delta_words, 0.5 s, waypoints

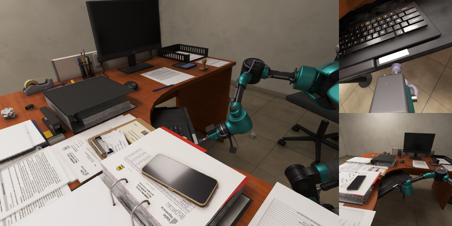R 93 505 623, -86 50 2, 3 1 100, 40. Camera 497, -2 50 86, 100 5 0

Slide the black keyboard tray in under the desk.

R left 94 up 1 near 10 tipnear 3 ccw 2
